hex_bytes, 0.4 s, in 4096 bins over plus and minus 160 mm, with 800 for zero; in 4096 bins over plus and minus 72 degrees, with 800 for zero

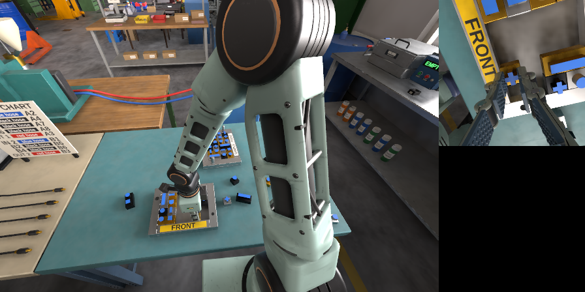R -89 643 268, 1 100 0, -11 0 99, 19. Base. Camera 702, 0 72 69, 100 0 0

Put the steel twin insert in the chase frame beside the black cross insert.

800803814800800800A62800800800
